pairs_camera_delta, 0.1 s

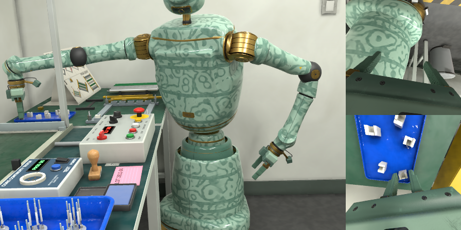R -655 -1 1602, 4 97 25, 31 23 -92, 28. L 369 251 1663, -58 74 33, -19 26 -94, 110. Base. Camera 1165, -4 -97 -25

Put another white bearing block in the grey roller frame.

R: position x=+0 y=+1 z=+0 grip=-18 | L: position x=+0 y=+0 z=+0 | base forward=+0 left=+0 turn_left=+0.0
